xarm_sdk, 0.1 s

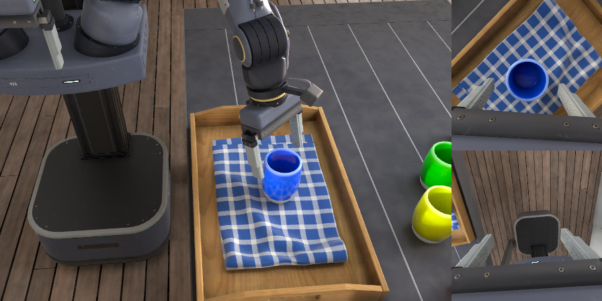R 438 79 1053, 0 0 -100, 0 -100 0, 110. L 513 509 874, 22 18 -96, 65 -76 1, 104. Camera 1054 362 1457, -69 6 -72, 8 100 1
right.set_servo_cartesian([438.4, 79.4, 1052.6, 179.9, 0.2, 0.0])
right.set_gripper_position(850)
left.set_servo_cartesian([512.8, 508.6, 873.8, 179.7, -16.5, 41.0])
left.set_gripper_position(806)

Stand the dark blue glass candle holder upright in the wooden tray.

right.set_servo_cartesian([438.5, 79.4, 1052.7, 180.0, 0.1, 0.0])
left.set_servo_cartesian([492.4, 494.4, 916.7, 179.7, -16.4, 41.0])
